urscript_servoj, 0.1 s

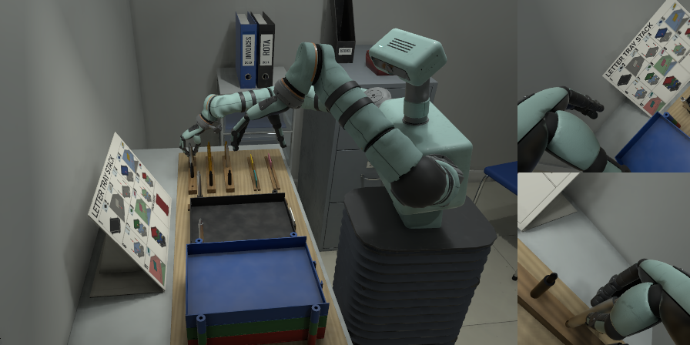R joints 75 57 -61 60 90 -60 33, 701 -341 92, 1 0 -100, 100 7 1, 6, tips 13 29 104, 18 49 105, 3 48 105. L joints 122 80 -67 97 132 -114 83, 499 251 447, 0 0 -100, -100 0 0, 81, tips 13 10 103, 18 -89 104, 3 -90 105. Torso joints 215. Base. Camera 564 1072 888, -7 -85 -53, -100 6 3
servoj([1.3175, 1.0010, -1.0619, 1.0408, 1.5733, -1.0416, 0.5755]) # right
rq_move(235) # right
set_thumb([0.013, 0.029, 0.104]) # right
set_index([0.018, 0.049, 0.105]) # right
set_middle([0.003, 0.048, 0.105]) # right
servoj([2.1334, 1.4031, -1.1754, 1.6935, 2.3007, -1.9899, 1.4559]) # left
rq_move(0) # left
set_thumb([0.013, 0.010, 0.103]) # left
set_index([0.018, -0.089, 0.104]) # left
set_middle([0.003, -0.090, 0.105]) # left
set_torso([0.215])
set_base([0.000, 0.000, 0.0000])

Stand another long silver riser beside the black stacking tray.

servoj([1.3619, 1.0273, -1.0851, 1.0608, 1.6141, -1.0751, 0.5920]) # right
rq_move(255) # right
set_thumb([0.013, 0.036, 0.102]) # right
set_index([0.018, 0.046, 0.104]) # right
set_middle([0.003, 0.046, 0.104]) # right
servoj([2.1356, 1.4034, -1.1753, 1.6927, 2.3023, -1.9918, 1.4563]) # left
